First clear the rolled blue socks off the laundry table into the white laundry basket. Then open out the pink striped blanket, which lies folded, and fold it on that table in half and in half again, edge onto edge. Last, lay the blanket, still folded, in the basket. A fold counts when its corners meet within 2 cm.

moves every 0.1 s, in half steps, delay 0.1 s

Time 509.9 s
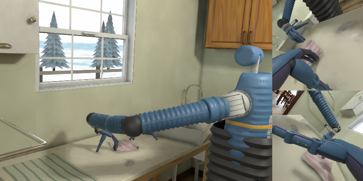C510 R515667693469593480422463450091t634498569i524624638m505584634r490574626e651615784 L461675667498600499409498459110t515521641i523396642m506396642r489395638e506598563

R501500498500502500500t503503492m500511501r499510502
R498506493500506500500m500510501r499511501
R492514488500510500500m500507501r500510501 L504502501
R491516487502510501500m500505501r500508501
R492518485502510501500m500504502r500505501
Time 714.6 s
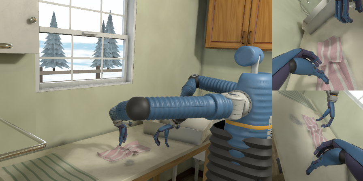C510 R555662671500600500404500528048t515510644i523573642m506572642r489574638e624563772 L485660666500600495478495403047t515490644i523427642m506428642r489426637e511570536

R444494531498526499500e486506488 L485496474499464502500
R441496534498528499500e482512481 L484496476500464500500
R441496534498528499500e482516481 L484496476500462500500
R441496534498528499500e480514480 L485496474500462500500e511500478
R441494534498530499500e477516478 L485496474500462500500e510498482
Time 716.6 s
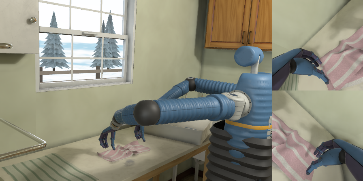C510 R519661691503600496435505576048t515510644i523573642m506572642r489574638e614568761 L469661643505600497580495440047t515490644i523427642m506428642r489426637e521569517

R503496500
L503496500
R507506498500502500500 L506506500
R514524499500506500500 L511524499502498501500
R521536500502508501500 L514538499502496501500
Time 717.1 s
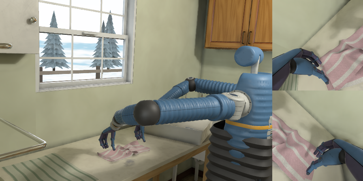C510 R519662691503600496436505577048t515510644i523573642m506572642r489574638e614568761 L470662643504600497580495440047t515490644i523427642m506428642r489426637e521570518

R523540501502506501500 L514542499500494503500
R517540502502504501500e492526491 L511540499
R510536501e492522491 L507534498
R506528500e492520491 L504528498e495504512
R503520500 L503520500
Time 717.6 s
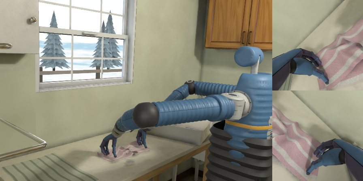C510 R523673691503600497439504579048t515510644i523573642m506572642r489574638e614574761 L472673643503600498582496443047t515490644i523427642m506428642r489426637e520573519

R503510500 L504508501
L504504501
hold
Ri500499500 L503500500
Rm500501500
Rt499501500m500499500r500498500 Lt500499499i500501500m500501500r500501500
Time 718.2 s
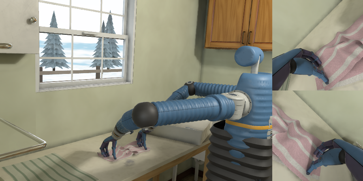C510 R523675691502600497439504579048t515510644i523573642m506572642r489574638e613576761 L472676643503600498582496443047t515490644i523428642m506428642r489426637e519573520

R502500501t500504500i500495500m500495500r500495500 Lt500496500i500504500m500505500r500504500
R502500501498502499500r500495500 L503498500500500497500t500495500
Rt500505500m500495500r500495500 Lt500495500i500504500m500505500r500504500
R504500501497500500500t500505500i500496500m500495500r500495500 L503498500498500499500t500495500i500504500m500505500r500504500
Rt500505500i500496500m500495500r500495500 L503498500498500499500t500495500i500504500r500504500
R502500501498500499500t500505500i500496500m500495500r500495500 L503498500498500499500t500495500i500504500m500505500r500504500
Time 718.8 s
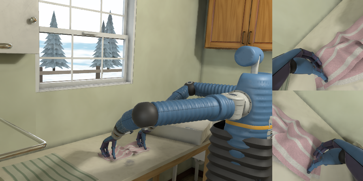C510 R523675691503600496440505580038t515514644i523568642m506566642r489567638e614577761 L472675643504600498582495443036t515484644i523432642m506433642r489432637e519573521

R502500501497500497500t500505500i500496500m500495500r500495500 L503498500497500497500t500495500i500504500m500505500r500504500
Rt500505500i500496500m500495500r500495500 Lt500495500i500504500r500504501
R503500500497500497500t500505500i500496500m500495500r500495500 L502498501497500497500t500495500i500504500m500505500r500504501
Rt500505500i500495500m500495500r500495500 Lt500495500i500504500m500505500r500505500
R503500500497500497500t500505500m500495500r500495500 L501498498498500496500t500495500i500504500m500505500r500506500
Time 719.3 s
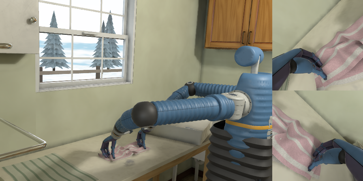C510 R523675691504600494440507580026t515520644i523563642m506558642r489559638e614577761 L472675643506600496582492443024t515478644i523438642m506440642r490438638e518572522

R503500500497500497500t500505500i500495500m500495500r500494500 L501498498t500495500i500504501m500505500r500506500
Rt500505500i500495500m500495500r500494500 Lt500495500i500504501m500505500r500505500
Rt500505500i500495500m500495500r500494500 L503500500t500495499i500504500m500505500r500506500
Rt500505500i500495500m500495500r500494500 Lt500496500i500505500m500505500r500506500
Rt500505500i500495500m500495500r500494500 Lt500495500i500505500m500505500r500505500
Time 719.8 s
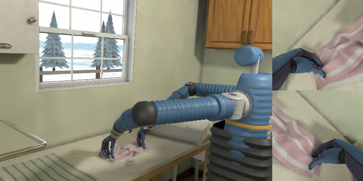C510 R522675691506600492440509580015t515524644i523558642m506551642r489550638e614577762 L471675643508600495582491443012t515472644i523444642m506447642r490447638e518572522

R504502501t500501500i500495500m500494500r500494500 Lt500499500i500505500m500506500r500506500
Ri500494500m500494499 Lt500499500i500499500m500506500r500506500
Ri499494500m500493499 Lm500506500r500506500
R504502498t500501500i499493500m500498499 Lt501500500m500507499
Rt500504500i499497498m500497498 Lt501495500i500504499m500502498r500500499
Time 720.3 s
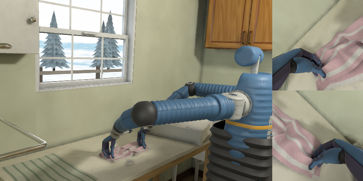C510 R522675691506600492440510580011t515523644i524552643m506546643r489542638e615577762 L471676643508600495582491443008t514472644i523447642m506453643r489456638e518572522

Rt501510500i499495497m500496497 Lt501489500i499507498m500502498
R504498498t501515500i498494496m500494497 L504496498t501484499i499509497m499503497r500499500
R504492498t501516500i498493497 L504490498
R503484500t501514500i499495498m499495498 L503482500t501486499i499506498m499505497r500501500
R504476501 L503474500m500506497
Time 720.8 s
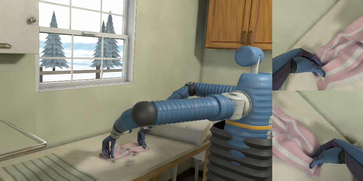C510 R523675691506600492440510580003t514528644i522547641m507544642r489542638e615577762 L472675643508600495582490443003t514469644i523450641m506453643r489456637e518572522

R504470501e498484499 L503468500r500501500
R503470500e497484497 L503468500
R503478500e494492492 Le496496505
L503492500498500499500
hold
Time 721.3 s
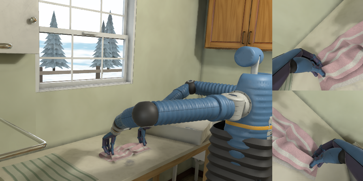C510 R523670691506600492440510580002t514529645i522547641m506545643r489542638e615574763 L472670643508600495582490443003t514469644i523451642m506453643r489457637e519572520

hold
hold
hold
hold
R501496498 L503494500
hold
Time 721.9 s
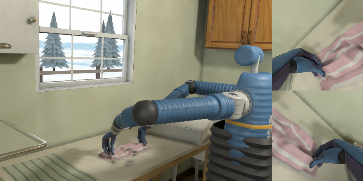C510 R523669691506600492440510580002t514529645i522547641m506545643r489542638e615573762 L472669643509599495582490443003t514469644i523451642m506453643r489457637e519571521

hold
hold
R504476501500498500500 L503476500
R506454505 L503454497500502503500
R508442509500496503500 L502442494502504504500
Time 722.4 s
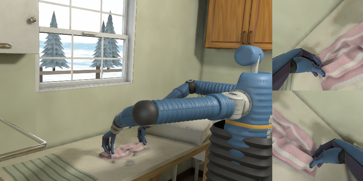C510 R523667691506600492440510579002t514529645i522547641m506545643r489542638e615573763 L471667643509599495582490443003t514469644i523451642m506453643r489457637e519570520

R509444513503492503500 L502442491503504503500
R511444515503490503500e511462509 L499442489503504503500
R511442515505490504500e512458510 L499442486502506504500e518494476
R517440514505490504500e515462513 L503438481502508504500e521496473
R519432511505490504500e519460514 L506428481505508504500e520494467
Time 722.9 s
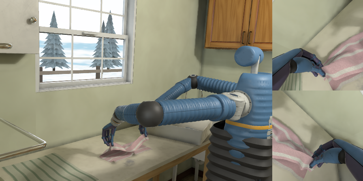C510 R525653695504600496434506575002t514529645i522547641m506545643r489542638e619563767 L471652640505600496579494439003t514469644i523451642m506453643r489457637e523569513

R522430511503490503500e521460516 L508426478505506504500
R523430510503490503500e519458511 L510426477502506504500
R522430506503490503500e519460511 L511428478502506504500
R523432501503492503500e516460506 L513430479503504503500
R521434497502494501500 L514434481502504501500
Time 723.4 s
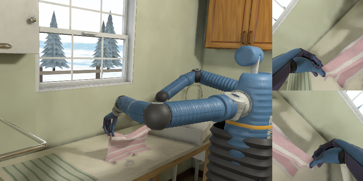C510 R530635697501600499427501568002t514529645i522547641m506545643r489542638e626551772 L472634634501600499576499435003t515469644i523451642m506453643r489457637e530569504

R521438491 L516436482
R520436489 L517436483
R518442489500500500500 L518442489500500500500
R499470504e497484492 L499470504
R480502523 L479502521
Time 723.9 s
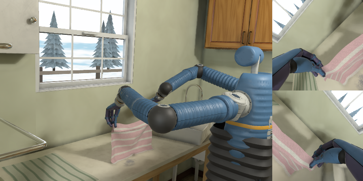C510 R534621695500600500426500567002t514529645i522547641m506545643r489542638e630542773 L475620630500600500575500433003t515469644i523451642m506453643r489457637e535570499

R467526535500500500500 L466524534
R463534537 L463534537
R463536537 L464534538
R464536535e484532494 L464536535
R463538537e485532495 L463536537
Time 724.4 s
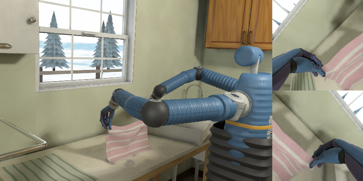C510 R524628704501600500426501567002t514529645i522547641m506545643r489542638e629547774 L466627639501600500575499434003t515469644i523451642m506453643r489457637e528567507

R462538538e482528490 L463538537
R463540537e484532491 L463538537e468490546
R464540535 L464540535e470490550
R467532532 L467532532
R472532529 L472534529
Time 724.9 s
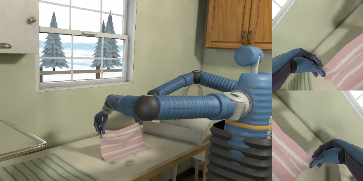C510 R513639713501600500426501567002t514529645i522547641m506545643r489542638e627554773 L455638649501600500575499433003t515469644i523451642m506453643r489457637e520565519

R474532527 L474530527
R474532527 L474530527
R474532527e482530487 L474530527
R474532527e485524487 L474530527
R476526524 L476526524e482506540
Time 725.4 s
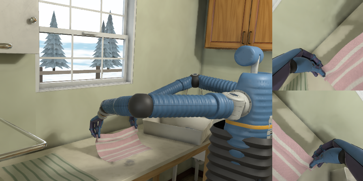C510 R505649721501600500426501567002t514529645i522547641m506545643r489542638e624561772 L447648656501600500575499433003t515469644i523451642m506453643r489457637e514565530

R484526518 L483524517e484504537
R491504511 L491504511e490494523
L500502503e495504512
R503494500
hold
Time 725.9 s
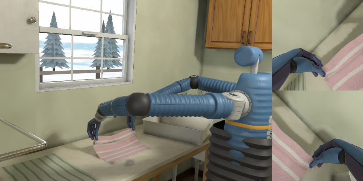C510 R501653724500600500426501567002t514529645i522547641m506545643r489542638e623564770 L443652659501600500575500434003t515469644i523451642m506453643r489457637e512565536

hold
hold
R504498498 L506498500
R517508486 L516508488
R532518472 L529516472
R541520462 L538520462
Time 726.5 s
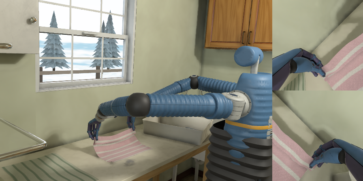C510 R502654723500600500426500567002t514529645i522547641m506545643r489542638e623564771 L444653658500600500575500433003t515469644i523451642m506453643r489457637e512566534

R544514459 L543518460
R545516457e495508496 L541518462
R544520459 L538518462
R540522463 L537522463
R536526468 L536528468
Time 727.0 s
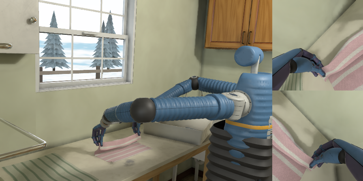C510 R513660712500600500426500567002t514529645i522547641m506545643r489542638e623566771 L454659648500600500575500434003t515469644i523451642m506453643r489457637e517569523

R532526472 L531526474
R528524477e491518492 L527524478
R525524480e489512491 L525522480e509506489
R523522483 L524522481e505500491
R512502489 L513502491
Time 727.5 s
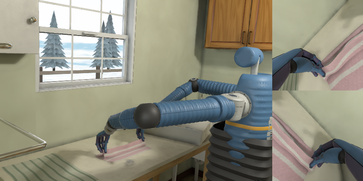C510 R521668705500600500426500567002t514529645i522547641m506545643r489542638e623571771 L461668641500600500575499434003t515469644i523451642m506453643r489457637e521573517

R510506495
hold
hold
hold
R503504500497500497500 L503504500497500497500
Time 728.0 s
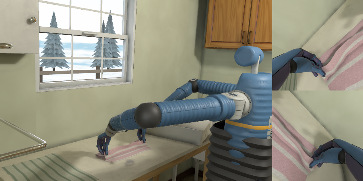C510 R522669704500600500426500567002t514529645i522547641m506545643r489542638e623571771 L463669640500600500575500434003t515469644i523451642m506453643r489457637e522572516

R504514498495500496500 L503512500495500496500
R503518500494500495500 L503518503495500493500
R503516500494500492500 L502518501494500492500
R503514500494500492500 L502516501492500493500
R504514498494500495500 L503514500494500495500
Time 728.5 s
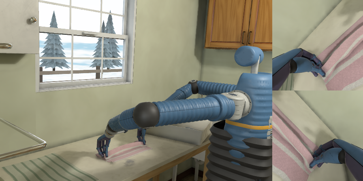C510 R522673703505600496426506567002t514529645i522547641m506545643r489542638e623575771 L463673640505600496575494434003t515469644i523451642m506453643r489457637e520572519

R504508501 L503506500
L503500500
hold
R503498500
hold
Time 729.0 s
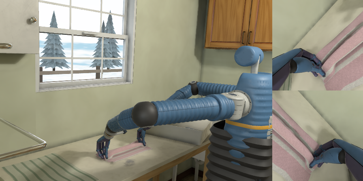C510 R523675703507600493426510567002t515529645i522547641m506545643r489542638e623577771 L463675639508600494574490434003t515469644i523451642m506453643r489457637e519572521

hold
hold
R507498498t501510499i499496498m500496497r500501500 L505496497498500499500t501488500i499505498m500505498r500499500
R508498497t501500500i500506500m500507499r500510501 L507496495t501499501i500495500m500494500r499489501
R510498495t500486500i501520502m500521501r500523501 L508496494t500515501i500482501m500483500r500480501
R510498495502500501500t500479499i500524501m500526500r501526500 L510496495503500503500t500523499i500480500m499478499r500476501
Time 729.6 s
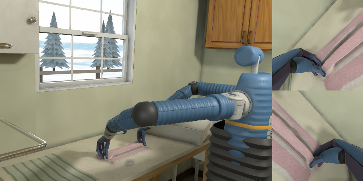C510 R523675703507600493426510567005t515530645i522550641m506548642r489548638e623577771 L463675639508599493574489434004t515468645i523448642m506450643r489452638e519572521

R510498495503500503500t499478499i500520501m500520500 L510496495t499525498i500481500m500484499r501485499
R508498494503500503500t500486498i500514500m500515499r500511499e491496492 L510498495502500504500t500515498i500486500m500486500r500489499
R507498495503500503500t500496499i500510500m500510499r500506499 L507498495502500504500t500504499i500490500r500492499e500500500
R507500495t500501500m500508500 L507498495t500499500i500493500m500496500
R508498497502500501500r500502500 L507496495502500501500m500497501
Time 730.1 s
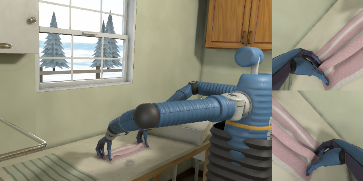C510 R525675701505600495426507567053t515508644i523575641m506576641r490573637e623576771 L465675638506600495575493434052t515492644i523424641m506426642r489427637e520574518

R508502497i500499501m500498501 L508500497502500501500i500500501
R510498495502500501500i500496501m500496501 L510496495502500501500i500504501m500501500
R510498495i500495501m500495501 L510498495502500501500i501505501m500501500
R509498492i501496500m500496500 L510498495i501505500
R508500494500500500500i501497500m500497500 L510498495i500504500
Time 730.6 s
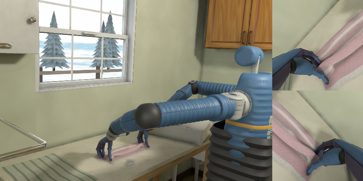C510 R526675701504600497426505567052t515509644i523576642m506575642r490575638e622575770 L466675637504600497575495434051t515491644i523424642m506426642r489425637e522573516

R507500495502500501500 L510498495502500501500i500503500
R507498498i500498500 L508498494
R507498498
hold
Rm500501500
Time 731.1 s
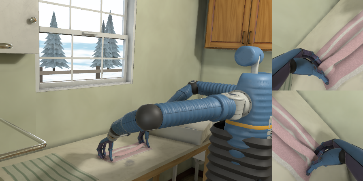C510 R527675700503600498426504567049t515509644i523573642m506572642r490575638e622575770 L467675636503600498575496434050t515491644i523427642m506426642r489425637e523573514

hold
Ri499500500 Li499501500
Rm500501500 Li499500500
Rm500502500
R503498500
Ri500501500
R503490500 L503490500
R504478498 L504476498
R504466498 L507464498i500499500
R507460498 L507458498
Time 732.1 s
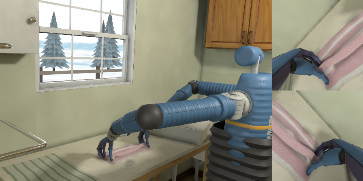C510 R527674699503600497426504567051t515509644i523574642m506574642r490575638e622574771 L467674635503600498575496434050t515491644i523427642m506426642r489425637e523573513

R507460498 L506460500
R504462498m500499500 L504464498
R503472500 L504472498
R503486500e495490496
Le495498506
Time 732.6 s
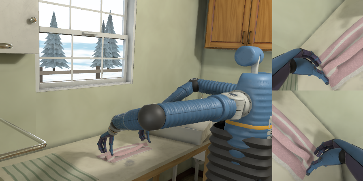C510 R528665699503600497426504567050t515509644i523574642m506574642r490575638e624570772 L468665635503600498575496434050t515491644i523426642m506426642r489425637e525572510

hold
hold
R492516501 L504516511
R480532501 L503532521
R480534501 L501534520
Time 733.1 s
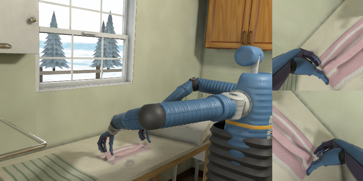C510 R527666699503600497426504567050t515509644i523574642m506574642r490575638e623569771 L468666636503600498575496434050t515491644i523426642m506426642r489425637e525572512

R489528501 L502530510
R497524500500500503500 L503524503
R503522500 L506520500
L506510500
R503502500
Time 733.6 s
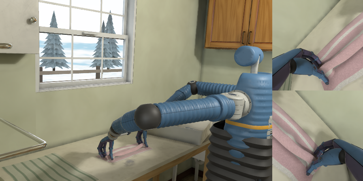C510 R524675699503600497426504567050t515509644i523574642m506574642r490575638e621576769 L468675638504600498575496434050t515491644i523426642m506426642r489425637e522573516

hold
Li501500500
hold
Rm500501500
hold
Rt500503500i500498500m500498500r500497500 Lt500497500i500503500m500502500r500502500
R502498501498500499500t500505500i500496500m500495500r500495500 L502496501t500495500i500505500m500505500r500505500
Ri500496500r500495500 L502496501498500499500t500495500i500505500
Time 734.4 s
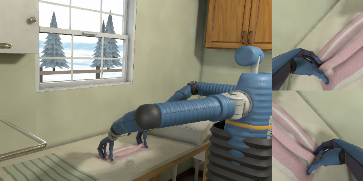C510 R524675699503600497426504567048t515510644i523573642m506573642r490573638e621576769 L468675638503600498575496434047t515489644i523427642m506427642r489426637e522574516

R503498500498500499500t500505500i500496500m500495500r500495500 Lt500495500i500505500m500505500r500505500
R503498500t500505500i500496500m500495500r500495500 Lt500495500i500505500m500505500r500505500
R503498500498500499500t500505500i500496500r500495500 L503496500498500499500t500495500i500505500m500505500r500505500
Rt500505500i500496500m500495500r500495500 Lt500495500i500505500m500505500r500505500
R502498501498500499500t500505500i500496500m500495500r500495500 L502496501498500499500t500495500i500505500m500505500r500505500
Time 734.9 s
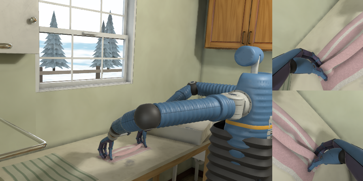C510 R523675699504600496426505567034t515518644i523568642m506566642r490566638e621577769 L468675638504600497575495434032t515481644i523434642m506435642r489434637e521573516

R503498503497500497500t500505500i500495500r500495500 L502496501498500499500t500495500i500506500m500505500r500505500
Rt500505500m500495500r500495500 L502496501497500497500t500495500i500506500m500505500r500505500
R503498500497500497500t500505500i500495500m500495500r500495500 Lt500495500i499506500m500505500r500505500
Rt500505500i500495500r500495500 L502496501497500497500t500495500i499506500m500505500r500505500
R503498500497500497500t500505500i500495500m500495500r500495500 L503498500497500497500t500495499i500506499m500505500r500505500
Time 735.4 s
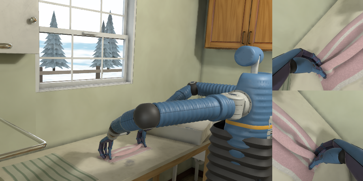C510 R523675699506600494426508567021t515524644i523563642m506557642r490557638e621577769 L468675638506600495575492434016t515474644i523443643m506443642r489443637e521573518

Rt500505500i500495500m500495500r500495500 Li500506499m500505500r500505500
Rt500505500i500495500m500495500r500495500 Lt500495499i500506499m500505500r500505500
R503500500i500495500m500495500r500495500 Lt500495499m500505500r500505500
Rt500505500i500494500m500495500r500495500 Lt500495500i500506500m500505500r500505500
Ri500494500m500494500r500494500 Lt499500500i500505500m500506500r500505500
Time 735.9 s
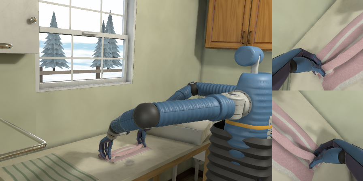C510 R523675699507600493426509567013t514527644i523556643m506552643r490550638e621577769 L468675638508600494574490434004t515468644i523449642m506449643r489450638e520573518

Rt501500500i500494499m500494499r500494500 Li499506499m500507499r500505500
Ri500494499m500494499r500494499 Li499501499m500507499r500505500
R503498500i500494500m500493499 Lt500497500i499503499m500502499r500505500
R503496500e492494493 L503494500t501491500i499506498m499502498
R503490500t500501500i499494500m500495499e491494492 L502488501t501486499i498509497m499503497e499492507
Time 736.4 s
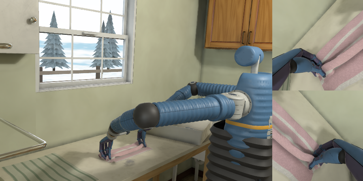C510 R523675699507600493426510567008t515524644i524549643m506545643r490542637e621577769 L468675638508600494574490434003t515471644i523452643m506454643r489457638e520573518

R502482501t500501500i499493499 L500480503t501484499i498509496m499504497
R498468506t500506500i499496498m500497498 L498466506
R495464509t500512500i498494497m500497498 L496464507
R491458511t501516500i497493496m500496498 L491458511
R488456514t501515500e495480496 L488456514
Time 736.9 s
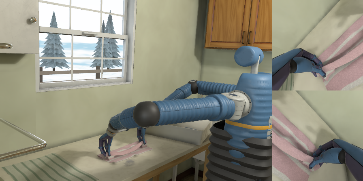C510 R522669700507600493426510567002t515527644i523544642m506542642r490542637e622574770 L466669640508600494575490434002t515470644i524453643m505454642r489457639e520571518

R488462514m499495498e494480495 L488462514e490490515
R493478508 L493476508
R497484503500500500500i499493496
hold
hold
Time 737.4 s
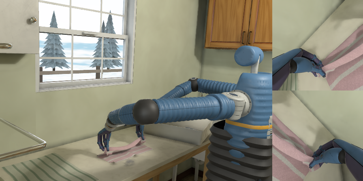C510 R520664702507600493426510567000t515528645i523545642m506543643r490542637e622569770 L464663642508600494574490434002t515470644i524453643m505454642r489457639e520569519

hold
hold
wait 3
R496484510502500501500 L493482508
R489470519503500503500 L483468514503500503500
R482462527505500504500 L473460519503500505500
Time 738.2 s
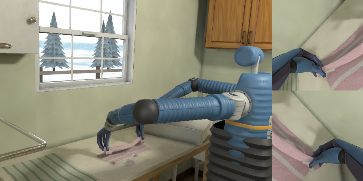C510 R519662704507600494426509567000t515528645i523545642m506543643r490542637e622569770 L462662643507600494575491434002t515470644i524453643m505454642r489457639e519569520

R478464531505500507500 L469464521505500507500
R474470536506500508500e497486497 L463470524506500508500
R473480537506500508500e494490495 L459480526506500508500e485496529
R470486538e492496493 L460486528505500507500e483498535
R473506537503500503500e489518491 L464504527
